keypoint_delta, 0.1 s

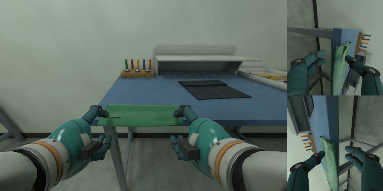R 96 208 195, -9 51 85, 1 86 -51, 50, tips 0 -34 146, 12 33 146, -12 33 147. L -111 210 196, 8 51 86, 0 -86 51, 50, tips 0 34 146, 12 -33 146, -12 -33 146. Base. Head 0 29. Camera 1062, 0 48 88, 100 0 0

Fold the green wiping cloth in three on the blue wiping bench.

R501502508500495501500496503t500500500i500500500m500500500 L500501508500493504500502501t500501499i500500500m500500500 B500500500
